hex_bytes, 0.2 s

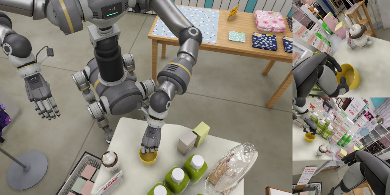R -325 541 408, 0 100 0, 50 0 -87, 81, tips 13 -10 103, 18 89 104, 3 89 105, -11 90 102, -24 88 86. L -8 739 341, 0 100 0, 34 0 94, 7, tips 14 -25 91, 15 -54 92, 5 -36 62, -8 -34 56, -18 -33 50. Camera 806, -2 78 62, 100 2 0

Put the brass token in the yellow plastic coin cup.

7FF80080080080080000080080080080080080080080080080080080080080080089F9D17C3800800800BD77F384F8017F17BA801800800800800800800800800800
